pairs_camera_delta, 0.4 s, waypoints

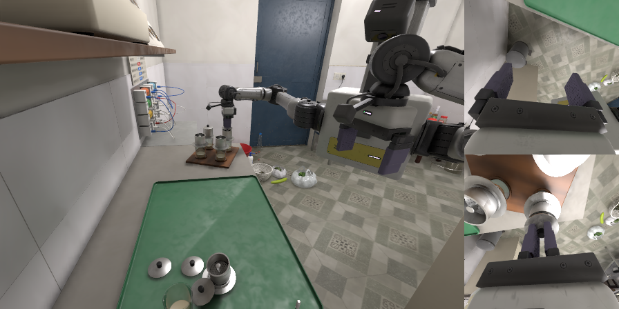R -28 -166 1177, -2 90 43, -17 -43 89, 12. L 266 1 424, -2 90 43, -30 -42 86, 94. Base. Camera 1329, 2 -90 -43

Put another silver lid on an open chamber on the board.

R: position x=+0 y=+8 z=+4 rotation rx=+0.4 ry=+0.0 rz=+0.0 grip=-5 | L: position x=+0 y=+0 z=+0 | base forward=+0 left=+0 turn_left=+0.0
